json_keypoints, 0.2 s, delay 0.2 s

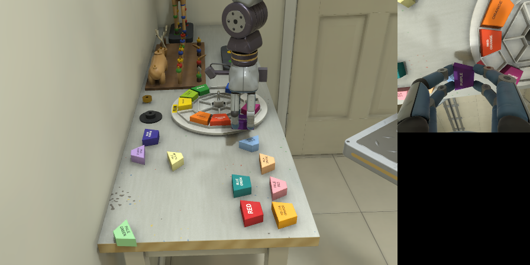R 642 152 65, 0 0 -100, 74 -67 0, 33, tips 18 -24 146, 18 25 146, -18 25 146, -18 -24 146. Base. Camera 14 685 550, 71 -45 -54, -56 -83 -5
{"arm": {"points": [642.2, 152.8, 185.3, 622.2, 170.3, 65.3, 661.9, 134.7, 65.4], "thumb": [18.3, -23.9, 146.3], "index": [18.4, 25.4, 146.0], "middle": [-18.4, 25.0, 146.0], "ring": [-18.4, -24.5, 145.8]}, "base": [0.0, 0.0, 0.000]}

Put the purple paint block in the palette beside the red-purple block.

{"arm": {"points": [663.8, 129.5, 185.1, 646.1, 136.8, 65.1, 681.0, 121.5, 65.1], "thumb": [18.3, -16.0, 144.3], "index": [18.4, 15.4, 143.0], "middle": [-18.4, 16.1, 144.1], "ring": [-18.4, -15.4, 143.9]}}
